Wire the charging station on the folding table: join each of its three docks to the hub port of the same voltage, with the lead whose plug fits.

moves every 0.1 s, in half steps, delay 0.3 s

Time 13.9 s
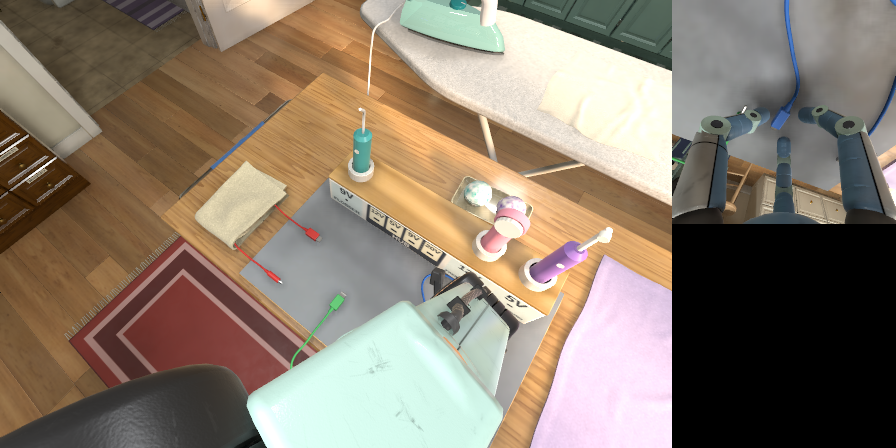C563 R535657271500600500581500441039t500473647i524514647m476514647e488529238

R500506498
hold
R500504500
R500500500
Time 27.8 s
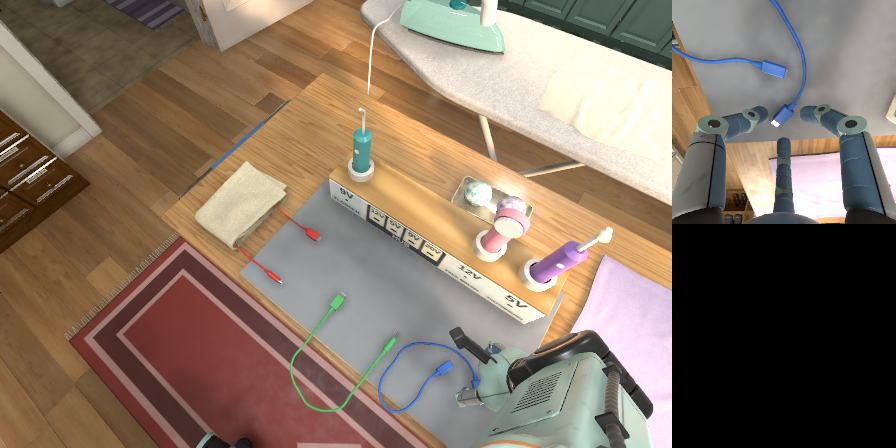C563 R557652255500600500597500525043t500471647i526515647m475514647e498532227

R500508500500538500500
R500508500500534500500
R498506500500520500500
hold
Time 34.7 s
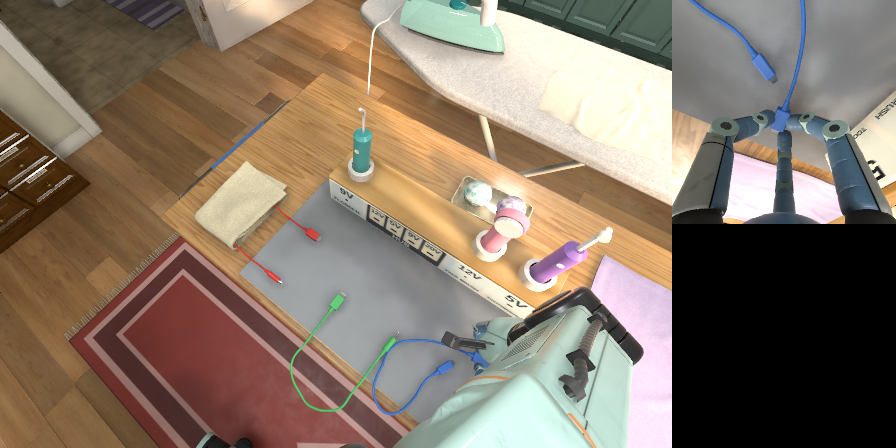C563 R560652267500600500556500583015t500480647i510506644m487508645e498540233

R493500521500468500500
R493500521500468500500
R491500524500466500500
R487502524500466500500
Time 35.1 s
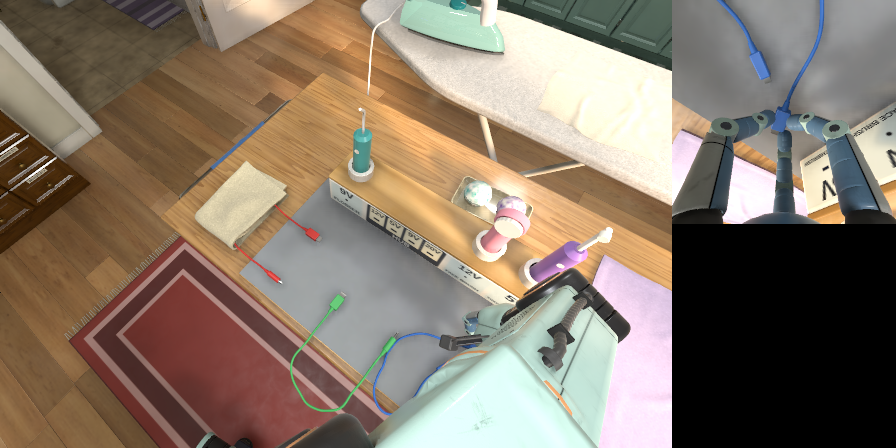C563 R558653272500600500533500594015t500480647i510507644m487508645e497541235

R483502523500468500500
R481504521500468500500
R481504521500466500500
R483502521500466500500
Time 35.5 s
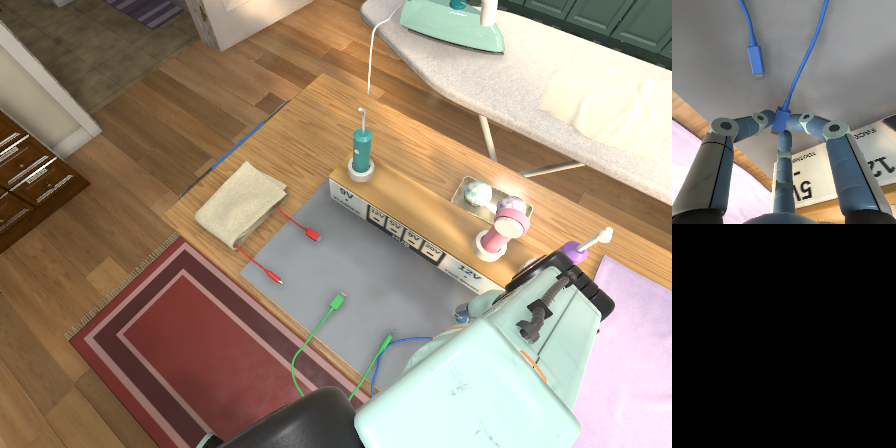C563 R556653277500600500508500600015t500480647i510507644m487508645e495542238

R483502521500466500500
R483502521500468502500
R481502521500468502500
R481504519500466500500
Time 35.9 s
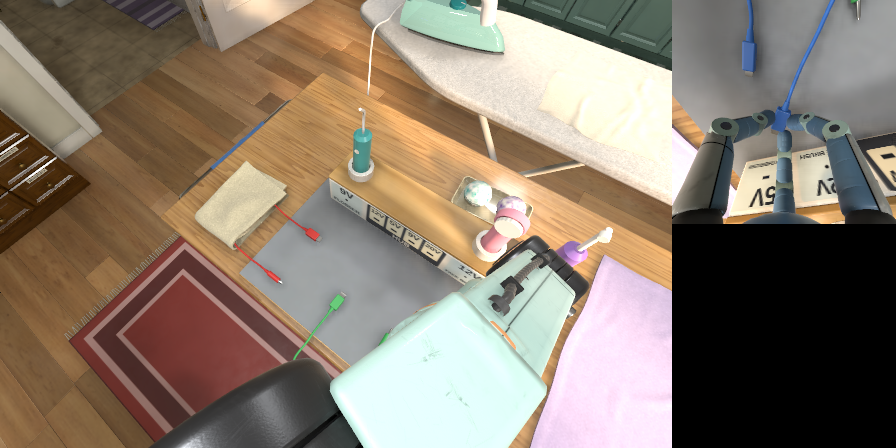C563 R552653281500600500483500599015t500480647i510507644m487508645e493542240

R478506515500466500500
R478506515500468500500
R478506513500468500500
R478506513500466500500
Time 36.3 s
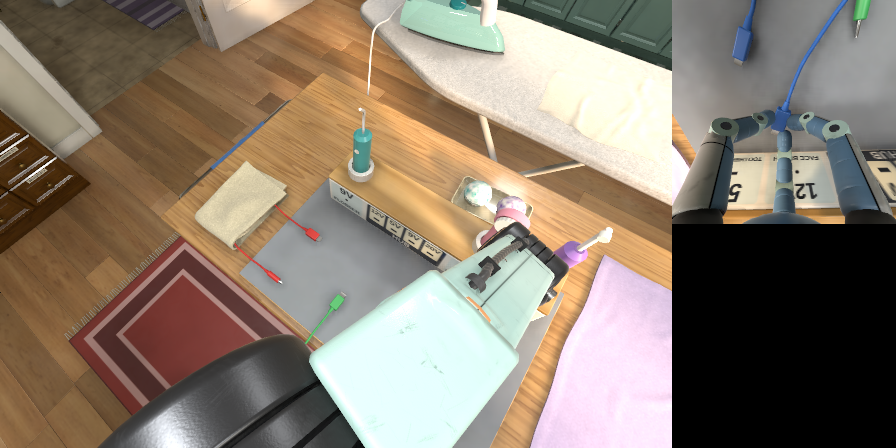C563 R548654286500600499459500591015t500480647i510507644m487508645e491542243

R478506515500466500500
R478504515500468500500
R482504513500476500500
R491502505500488500500
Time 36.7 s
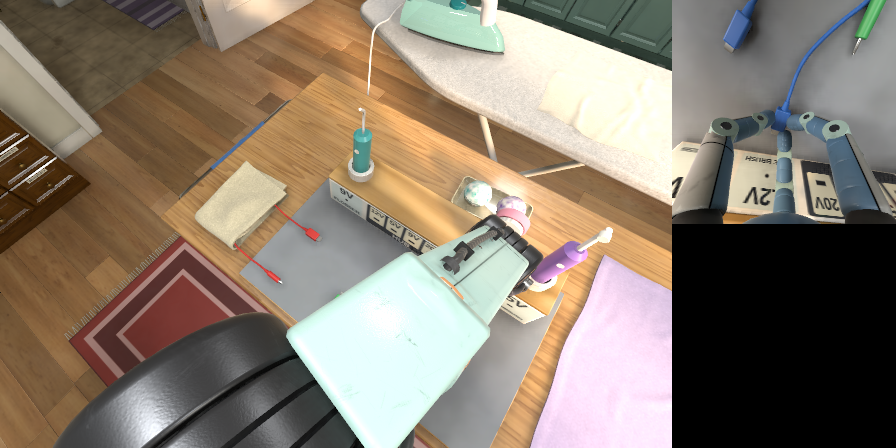C563 R543656289500600499437500578015t500480647i510507644m487508645e489541245

hold
hold
hold
hold
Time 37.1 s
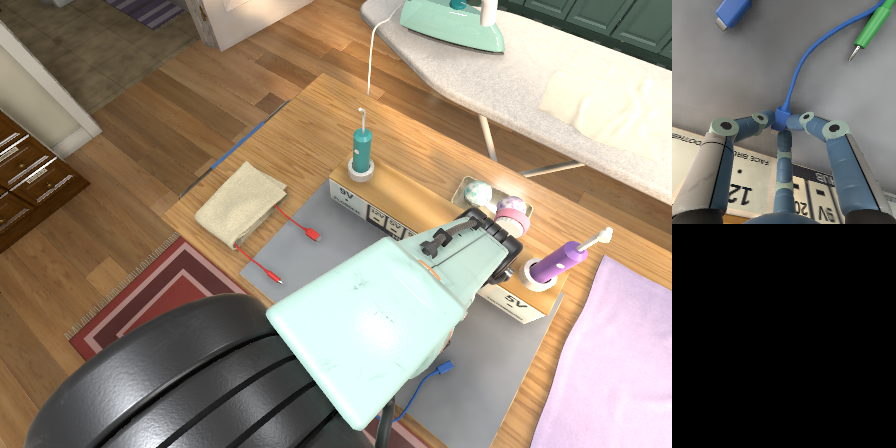C563 R540656291500600499427501568015t500480647i510507644m487508645e488541246

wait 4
R502504502
R502508502502500500500
R502510502
R502508502
hold
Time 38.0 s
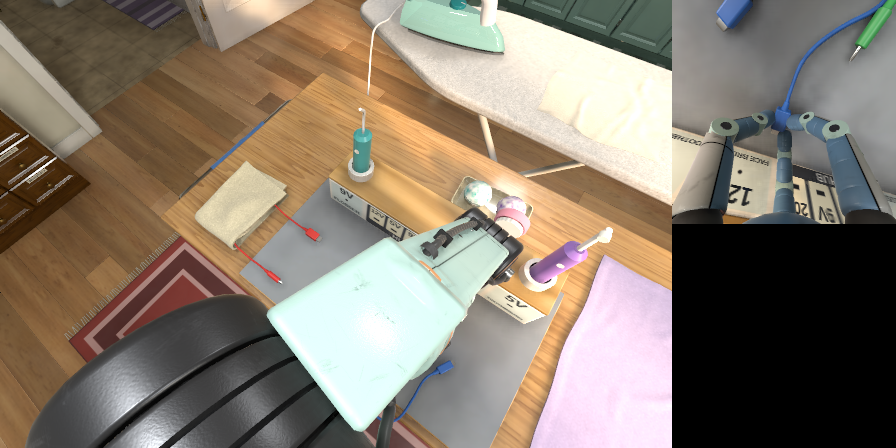C563 R541657291500600500427500568015t500480647i510507644m487508645e488541246

hold
hold
Rt499517492i501494499m507490495
Rt500508497i501497500m503495498
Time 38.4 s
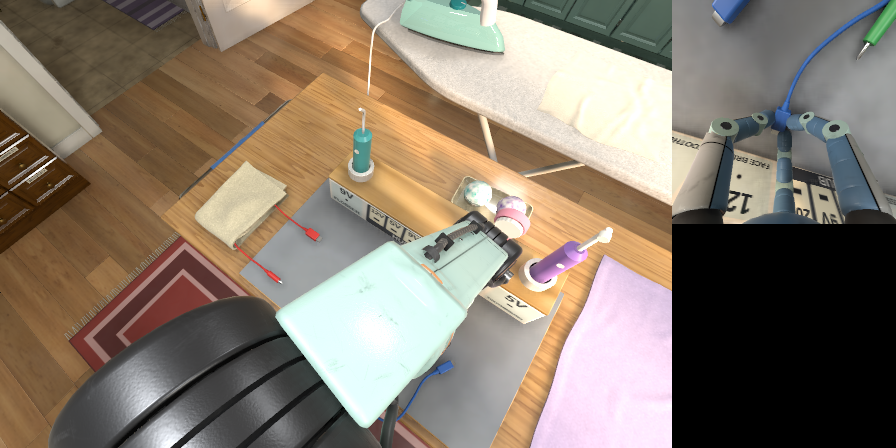C563 R541658291500600500427500568015t500480647i510507644m487508645e489542246

Rt500499500i501500500m499500500
Rt500497500i502501500m497500500
Rt500496500i504502500m496501500
Rt500491499i512506501m490505500
Ri513506502m490505501
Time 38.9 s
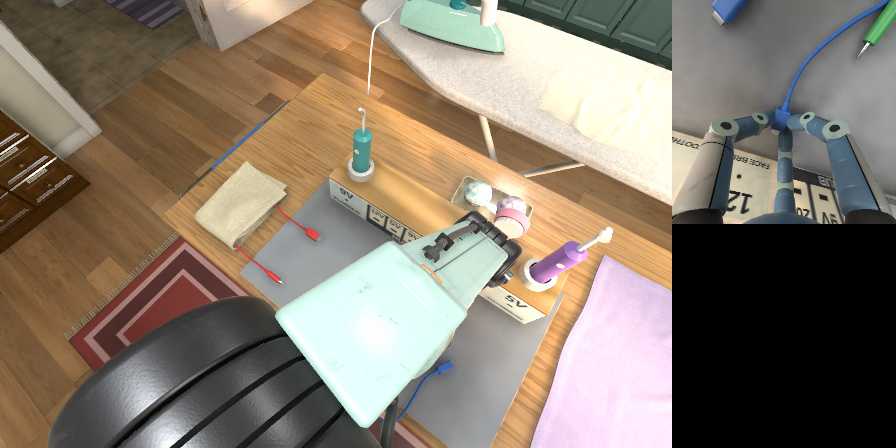C563 R541658291500600500427500568017t500479648i510507644m487509645e489542246

Rt500496499
hold
Rt500501500
hold
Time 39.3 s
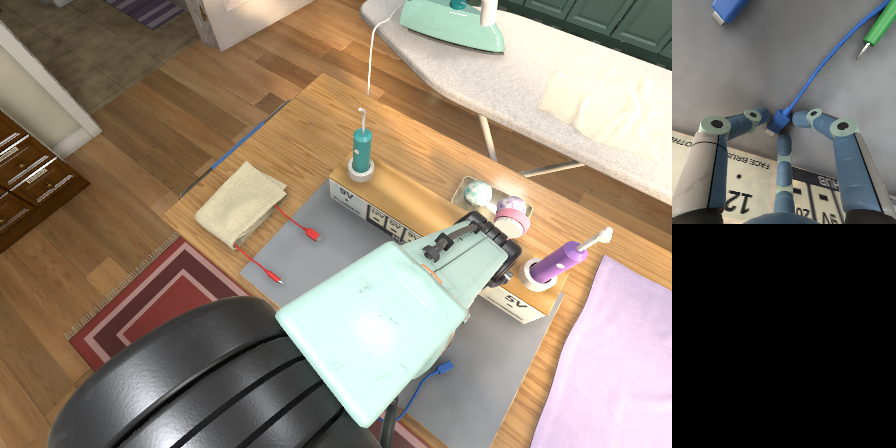C563 R541658291500600500427500568038t500470647i521513646m478513646e489542246

hold
R500490500
R500482500i501500500
R500478500
R500480500
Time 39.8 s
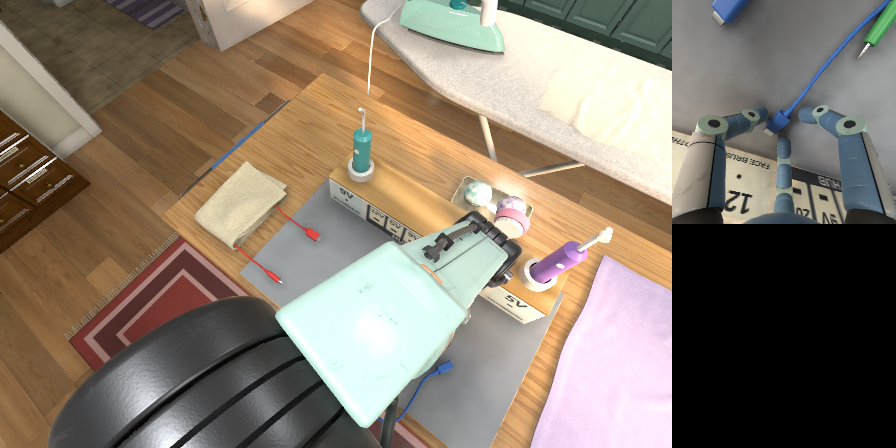C563 R541657291500600500427500568041t500471647i524514646m476514646e489542246

R500488500
hold
hold
R499494496504514497500
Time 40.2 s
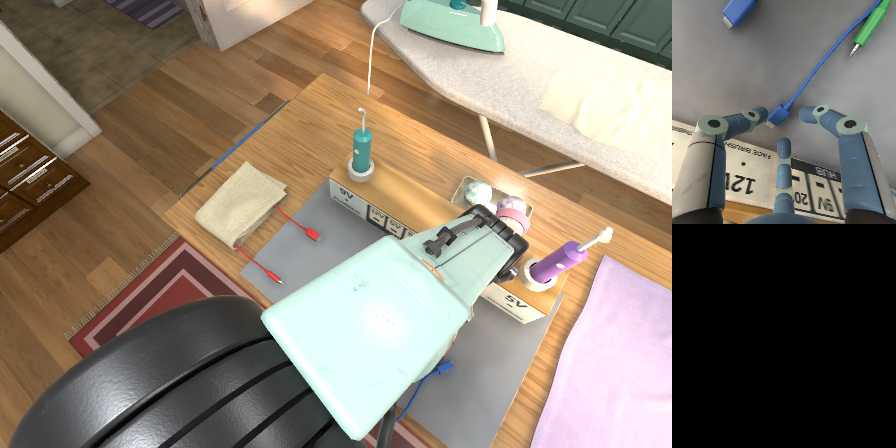C563 R541654291500600500427500568042t500471647i525514646m475514646e488539246

R499490492505526493500
R498490490507532493500t500504499i495498499m504498499
R498492490507532493500t500501500i500501500m499500500
R499492492509532493500t500504499i495498499m504497499
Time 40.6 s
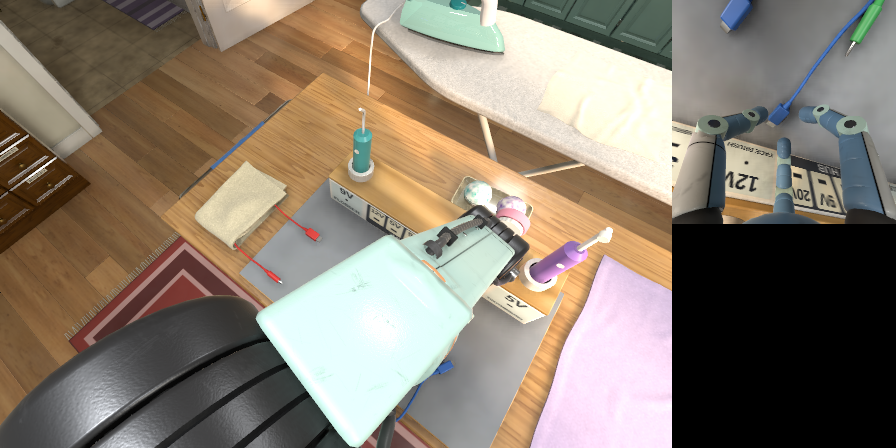C563 R541652291503600502434500575042t500471647i525514646m475514646e487536245

R499492492509532493500t500499500i500500501m499500500
R498492490509532495500i501500501m500500501
R498492488509532495500t500499501
R500494488509532495500m499501501
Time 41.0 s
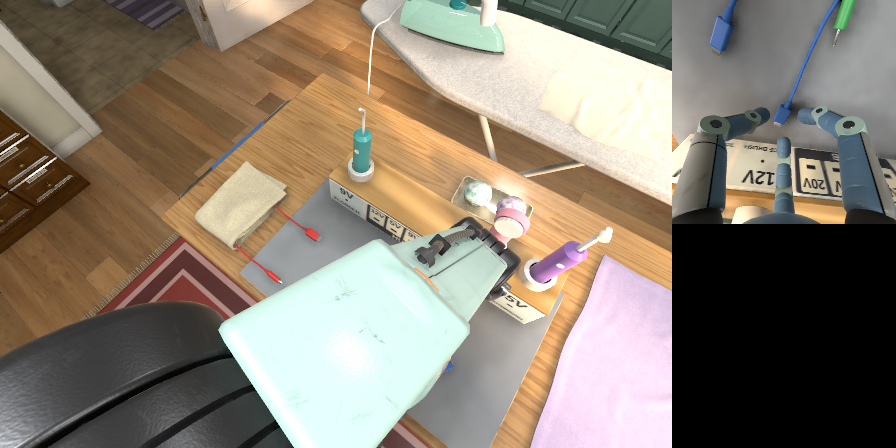C563 R541651289509599507454498589035t500474646i521513646m478513646e485530243

R500494488509532495500t500499500i500499500m501500500
R498494486511532494500t500501500i501500500m501500500
R498494486512530496500i500501500
R500496488512530496500t500501500i500501500
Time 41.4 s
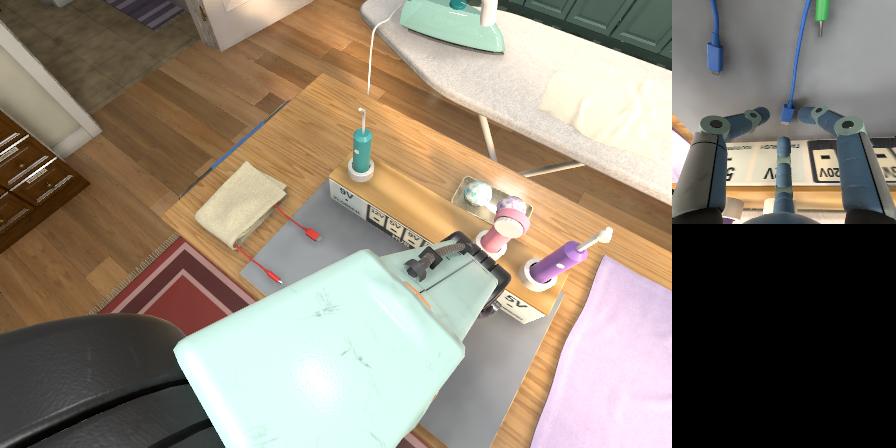C563 R541649287516598511476493597039t500472647i523513647m476514647e484526241

R500498488512532496500t500501500i498499500m501499500
R500498488514532496500i499499500m500499500
R500498486514530498500
R500500486514530498500
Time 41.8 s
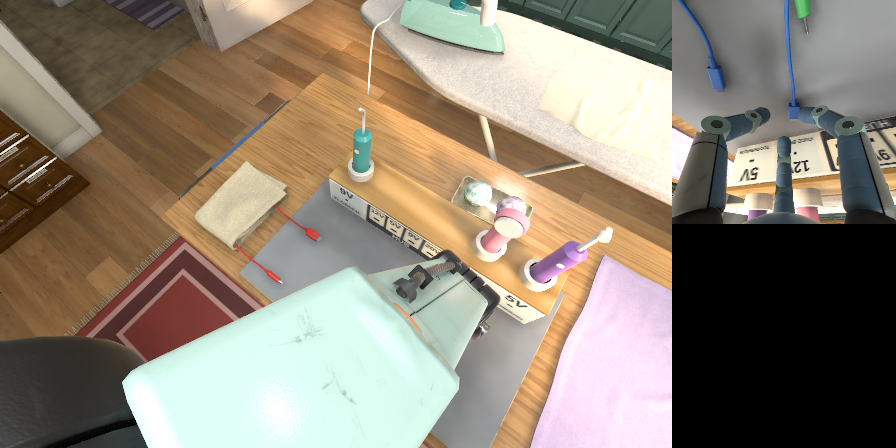C563 R541648284522596516499484599037t500473647i523514647m477513647e483522239

R500500488514532498500
R500500488514532498500
R500498486516530498500
R502500484516530498500
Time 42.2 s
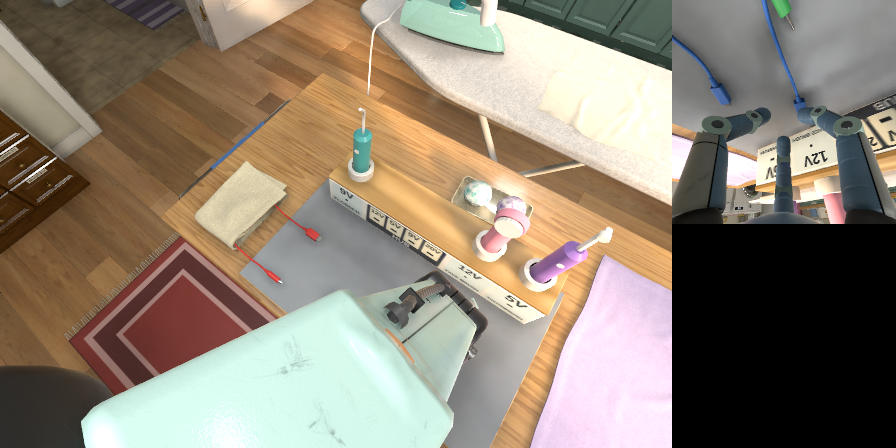C563 R541648281528594520521474594036t500474646i522513647m477512647e482520237

R502500484516530500500t500501500i498499500m501500500
R500500486516530500500i499500500
R502500484516530500500
R501500482516530500500
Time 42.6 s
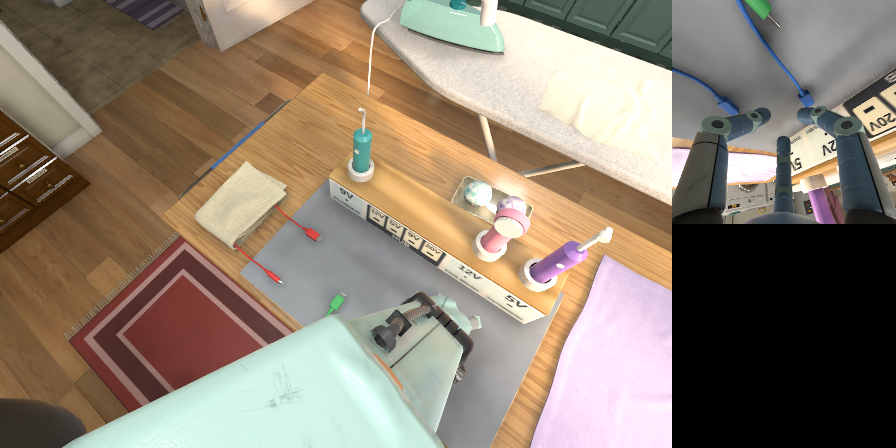C563 R541648278534591524542463583036t500474646i522513647m477512647e482518235

R501500482518530499500t500501500i499499500m501500500
R502500484518530501500i500499500
R502500484518528501500
R502500484518528501500
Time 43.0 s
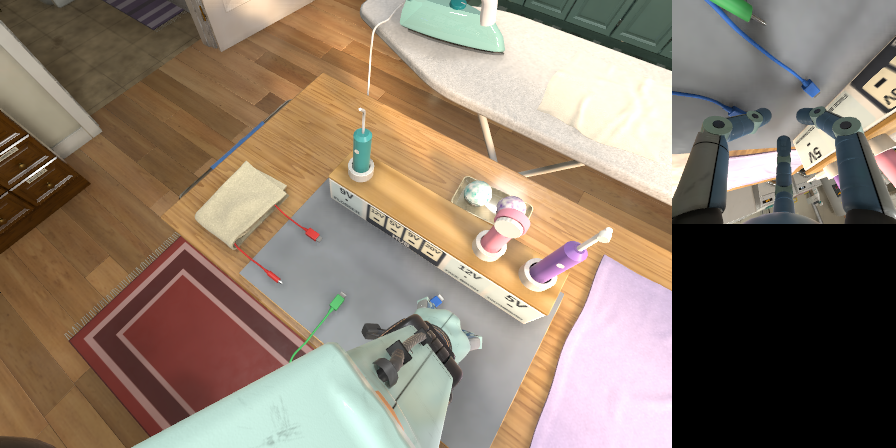C563 R542648275540588527559453566034t500475646i521513647m478512646e482517234

R500502486520528501500i498499500m501499500
R500502486520528501500i499500500
R502502486521528503500
R502500488521526503500i501501500
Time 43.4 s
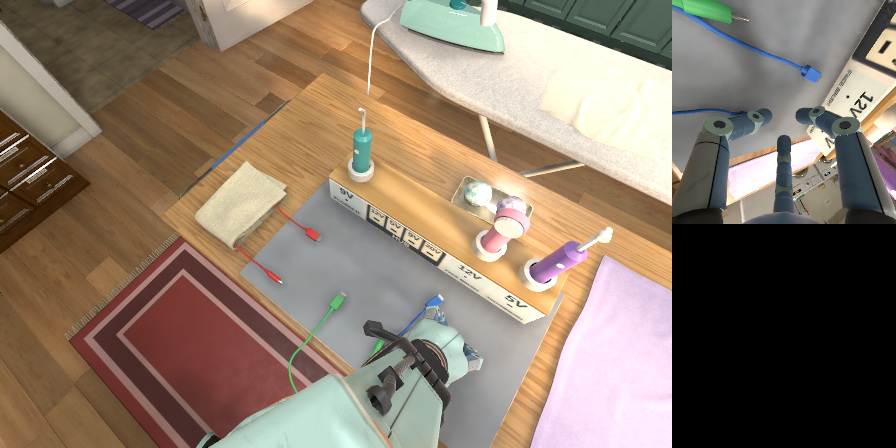C563 R542648271545584530571446544033t500476646i521512647m479512646e483516232

R502500488521526503500t500501500i499499500m501500500
R502502488523526503500i501500500m500500501
R500504488523526503500i500500499m500500501
R498504488523526503500i500501500m499500500
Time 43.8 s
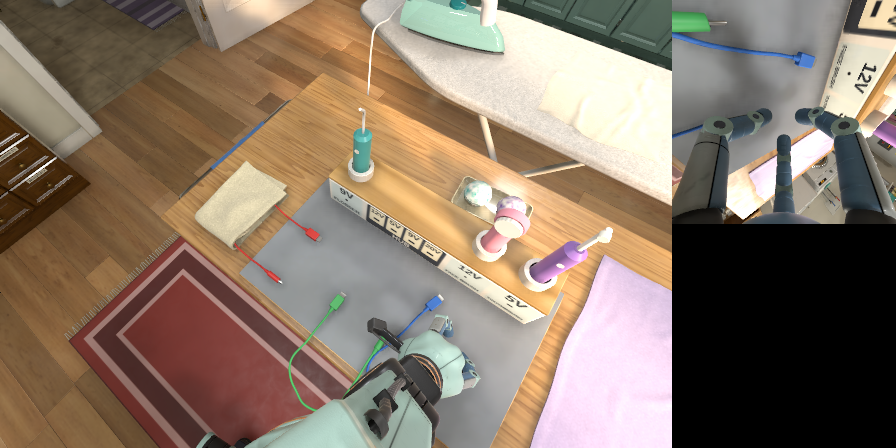C563 R543648269550580533579442520032t500476646i520512647m480512646e484517231

R500502490523526503500i499500500m501500499
R500504490523524503500
R502504490523524505500
R502504488523524505500
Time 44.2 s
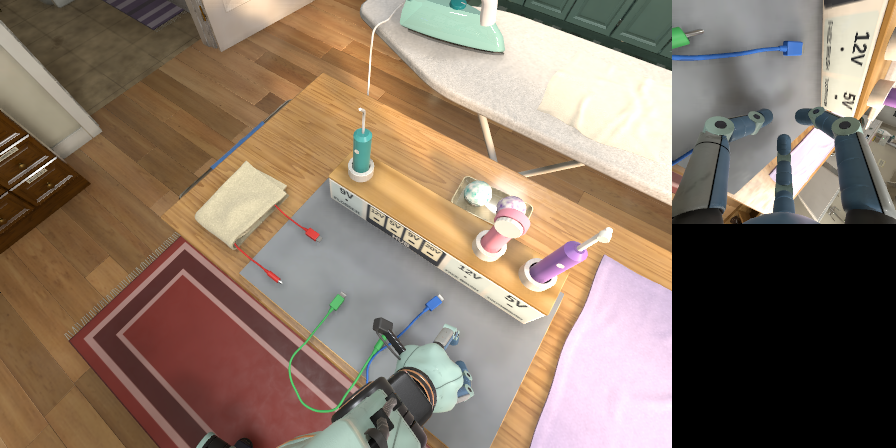C563 R543648266555575536582443494031t500477646i520512646m480512647e485518231

R502506488525524504500
R500506490525524504500t500504499i495497498m504497498
R498504490525522504500t500500501i500499500m499500500
R498504490525522504500t500503499i496497499m504497499
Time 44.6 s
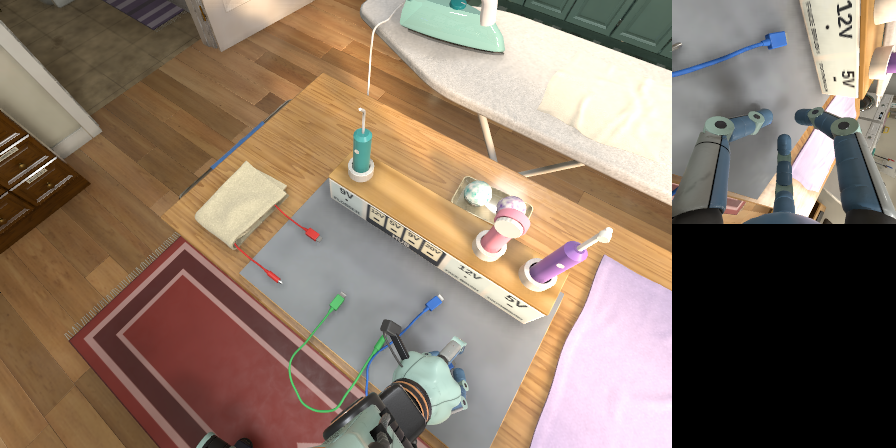C563 R544649264559570539580449470030t500477646i519512646m481512646e488520230

R499506492525520504500t500499500i502501501m498501501
R499504496517512504500
Rm498501501
hold
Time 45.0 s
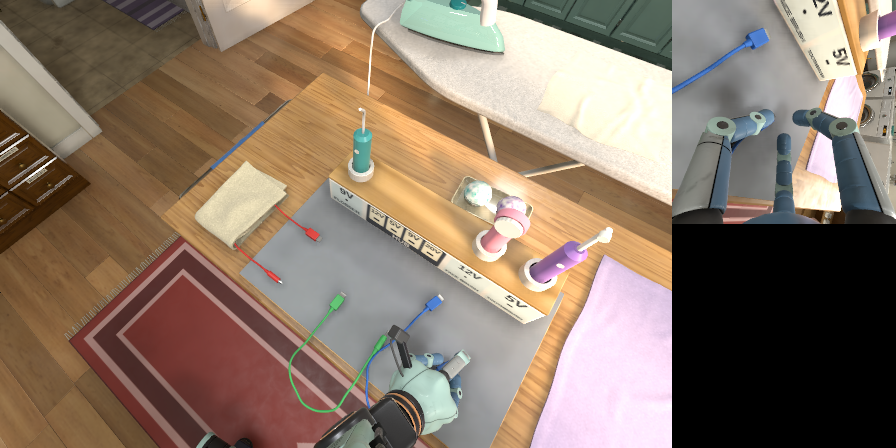C563 R543650262564565541575460448024t500479646i517509646m483510645e490523230

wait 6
R500502500500502500500i498499499m501499499
R500506498500506500500t500504498i493496497m507496497
R500508500500508500500t500501500i498499500m501499500
R498510500500510500500t500505499i494497498m506497498
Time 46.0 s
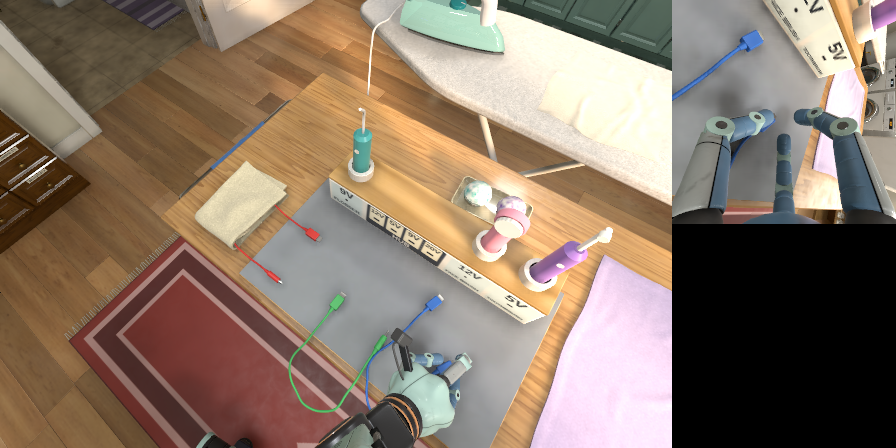C563 R543650262564564542574462445028t500478646i519511646m481511646e490524230

R498510502500510500500t500508497i490494495m510494495
R498508502500508500500t500499501i500500501m499500501
R498508500500508500500t500502499i497498499m503498499
R498510500500508498500t500497502i504502503m496503503
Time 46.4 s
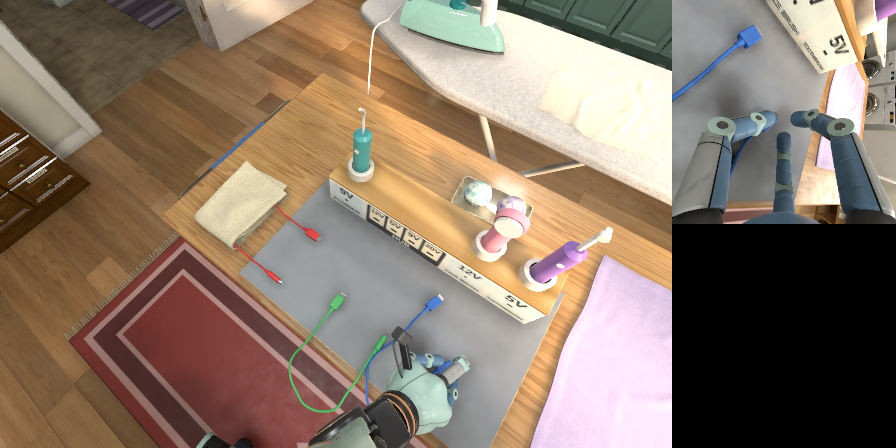C563 R543652261566565538571462441018t500482645i514508645m485508645e490526233

R498510502500506498500t500498501i505503502m496503502
R498510500498504500500t500498502
R500510500t500499501
R500510500500500500500i502501501
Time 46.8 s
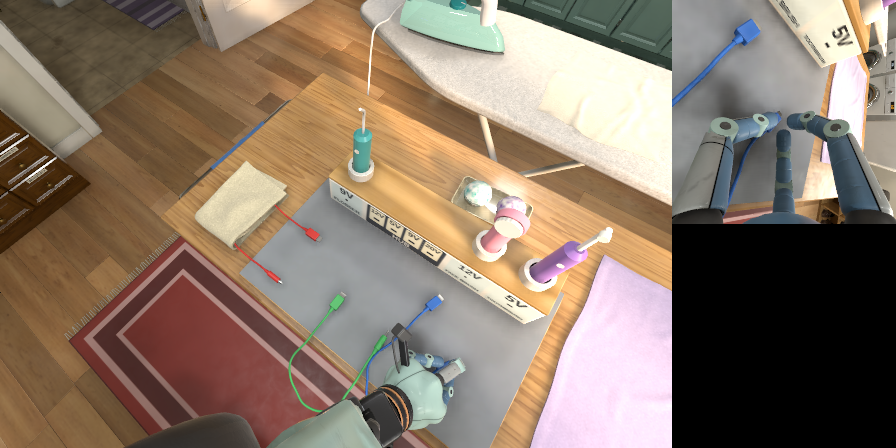C563 R543654261569564534567461437014t500483645i512507645m487507645e489528236

R498508500
R500506498
R500504498
R500502500
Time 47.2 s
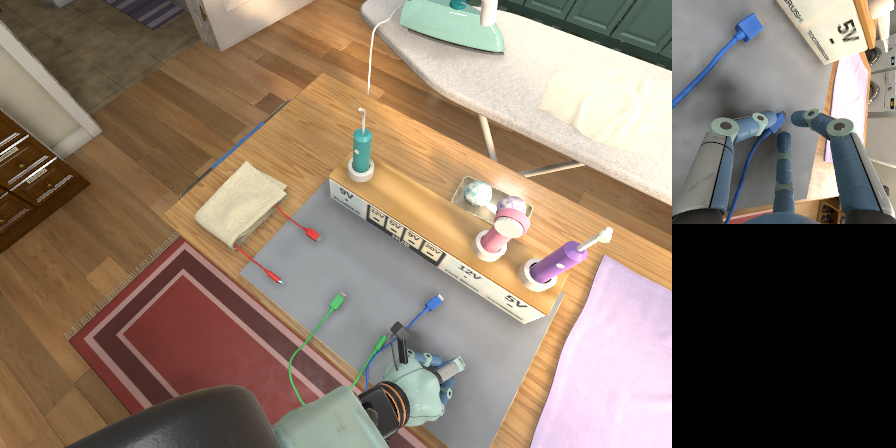C563 R543656262569564533567461436022t500481647i516509646m484509646e490529237

R500502500
R500502500
R500504500
hold
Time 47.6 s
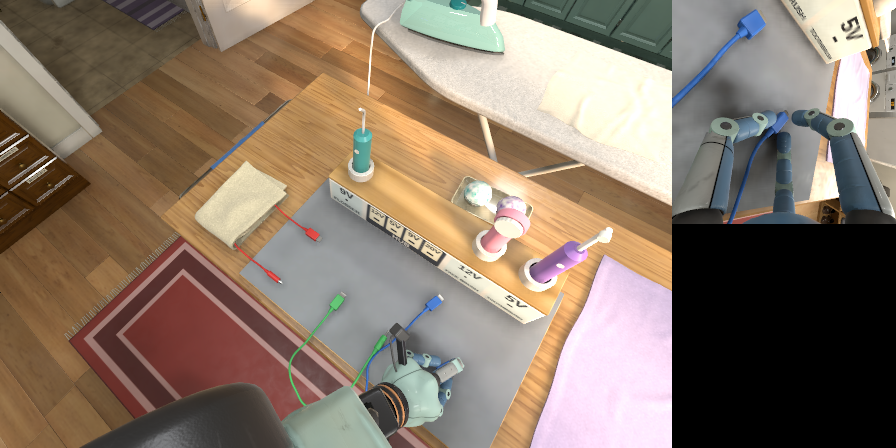C563 R543657261569564533567461436022t500481647i516509647m484509646e490530237

R500500500
Rt500499501
hold
Rt500499501
hold
Rt500498500
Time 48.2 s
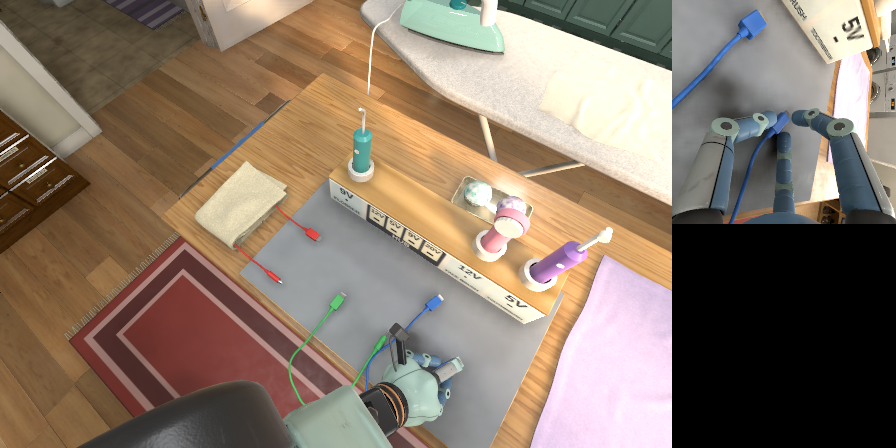C563 R543657261569564533567461436022t500482647i516509647m484509646e490530237

R502500500t500501500i499500500
Rt500504499i495497498m504498499
Rt500509497i489494495m509495496
R502502502t500513494i484491491m515491492
R502502502t500514492i483490489m517490489
Rt500513493i489494493m514489491
R500502500t500513494i494497497m512487491
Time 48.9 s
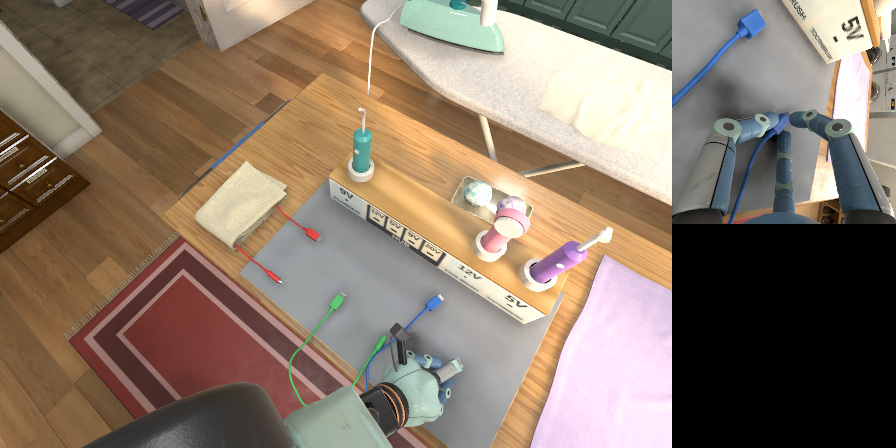C563 R543657261569564533567461436011t500486645i510506644m488508645e490530237

Ri495497498m512486491
Rt500508496i500500501m506489495
Rm506488495
Rt500508496
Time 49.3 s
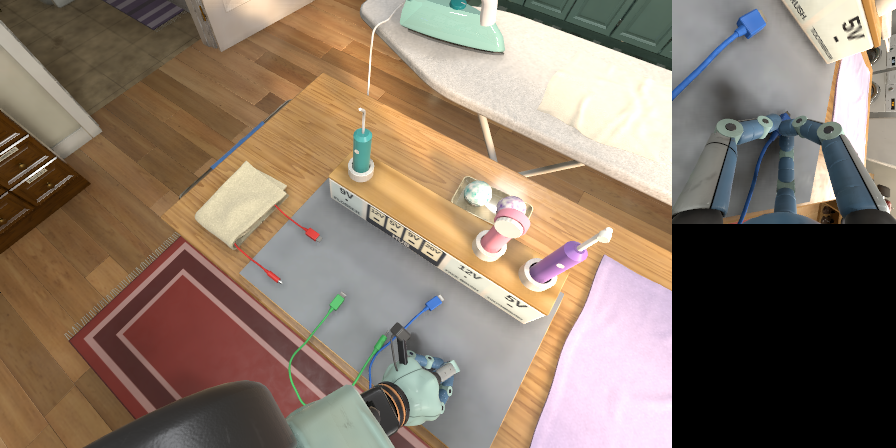C563 R543657262569564533567461436002t500488645i501501639m491510644e490531237

hold
hold
Ri499499499m507488494
hold
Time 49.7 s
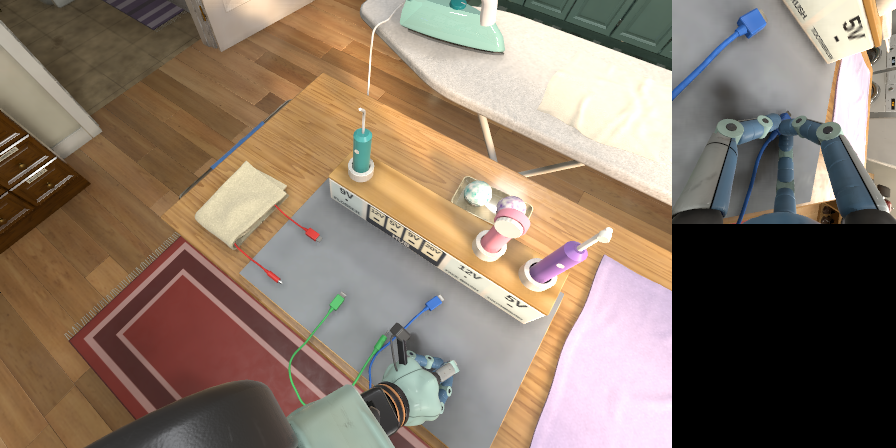C563 R543657262569564533567461436003t500487645i502501640m490509645e490531237

Rt500510495i498499498m508487493
hold
Rt500511495i497498499m509486493
R500498500i497498499m510486493
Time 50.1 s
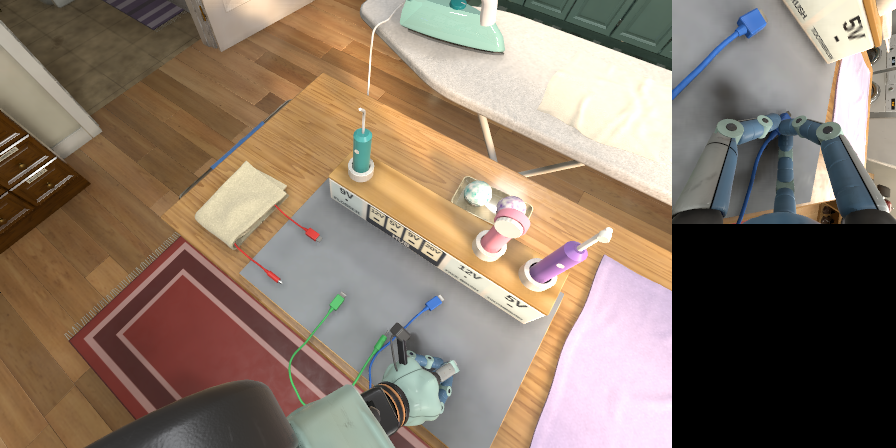C563 R543657262569564533567461436003t500487645i502501640m489509644e490531237

R500494500t500512494i496498498m510486492
R500492500m511486492
R500488500t500513493i496498497m511485491
R500486500
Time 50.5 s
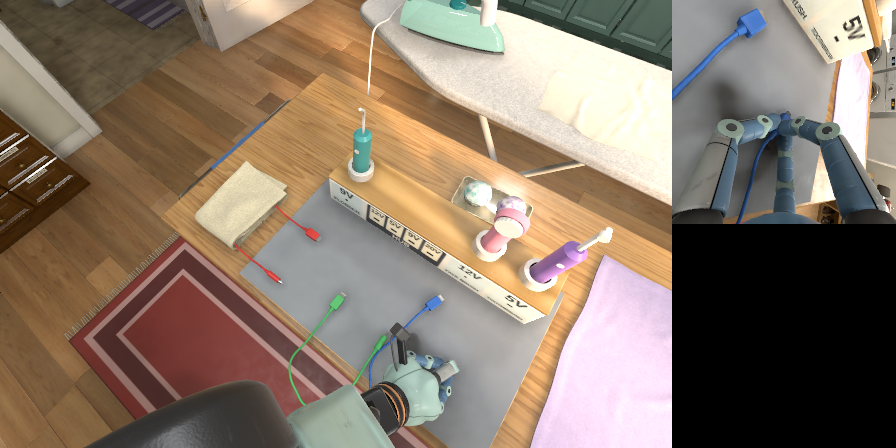C563 R543657262569564533567461436002t500487646i501500640m489508645e490530237

R500484498t500514493i495498497
R502484502m511484491
R505482509i495497496m512484490
R508486511t500514492
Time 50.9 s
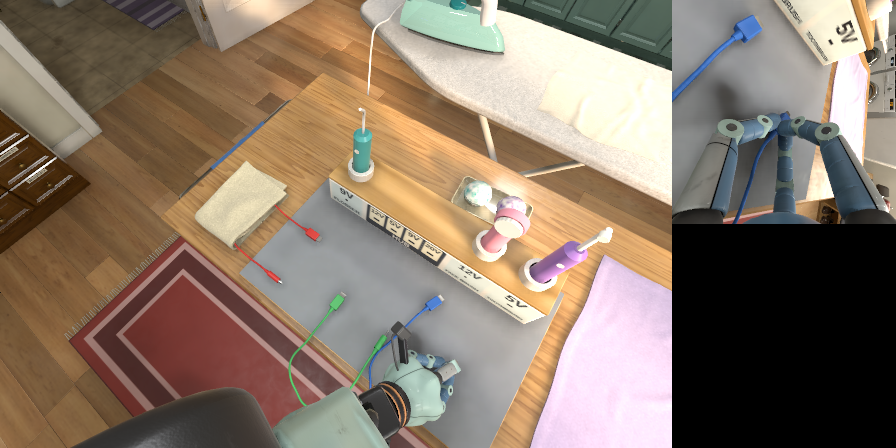C563 R543654262569564533567461436002t500487646i500500639m489508645e489527236

hold
R500498502
hold
Rm512483489
